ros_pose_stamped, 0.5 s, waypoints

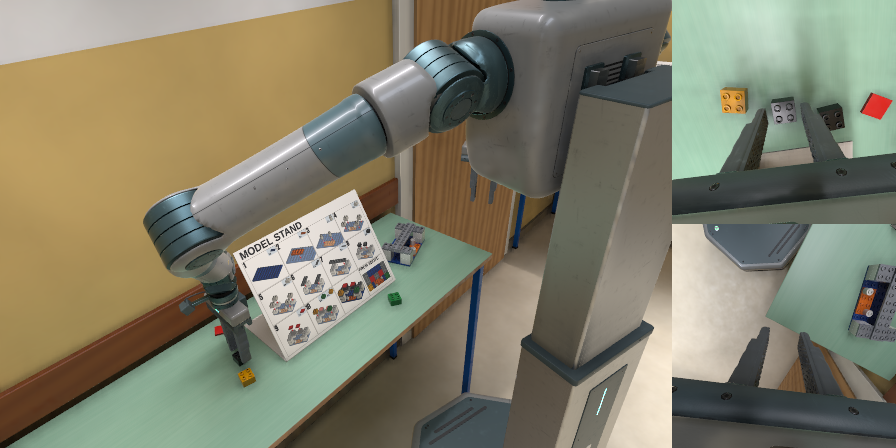R 362 -199 209, 0 0 -100, 83 56 0, 39. L 378 585 32, 0 -1 -100, 97 23 0, 46. Base. Camera -449 701 853, 76 -39 -52, -49 -87 -8
right_pose: {position: {x: 0.3619, y: -0.1993, z: 0.2086}, orientation: {x: 0.469, y: 0.883, z: 0.000, w: 0.000}}
right_gripper: {position: 0.0395}
left_pose: {position: {x: 0.3775, y: 0.5848, z: 0.0321}, orientation: {x: 0.622, y: 0.783, z: -0.003, w: 0.001}}
left_gripper: {position: 0.0458}
base: {forward: 0.0000, left: 0.0000, turn_left: 0.000}

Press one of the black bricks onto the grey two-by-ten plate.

right_pose: {position: {x: 0.3618, y: -0.1994, z: 0.2087}, orientation: {x: 0.469, y: 0.883, z: 0.000, w: 0.000}}
right_gripper: {position: 0.0389}
left_pose: {position: {x: 0.3783, y: 0.5847, z: 0.0198}, orientation: {x: 0.626, y: 0.780, z: 0.001, w: -0.002}}
base: {forward: 0.0001, left: -0.0001, turn_left: 0.000}
